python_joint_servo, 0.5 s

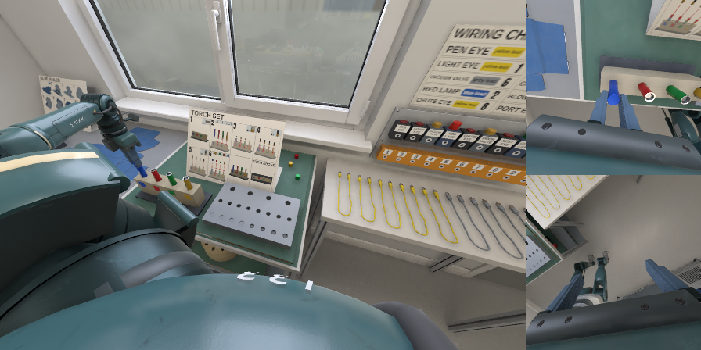R joints -13 131 37 95 -48 101 -153, 380 -337 499, 0 0 -100, 0 -100 0, 110. L joints 109 108 -109 69 -95 87 154, 201 729 176, -1 0 -100, 21 -98 0, 20. Torso joints 459. Base. Head 38 44. Camera 94 50 590, 57 44 -70, 61 -79 0
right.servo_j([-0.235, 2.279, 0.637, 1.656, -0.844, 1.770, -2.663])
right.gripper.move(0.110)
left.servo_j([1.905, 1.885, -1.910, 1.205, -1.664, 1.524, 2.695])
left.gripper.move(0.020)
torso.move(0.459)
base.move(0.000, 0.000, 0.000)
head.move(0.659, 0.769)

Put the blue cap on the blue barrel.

right.servo_j([-0.236, 2.277, 0.637, 1.661, -0.846, 1.766, -2.661])
left.servo_j([1.920, 1.889, -1.929, 1.207, -1.666, 1.513, 1.647])
left.gripper.move(0.014)
torso.move(0.461)
head.move(0.657, 0.768)
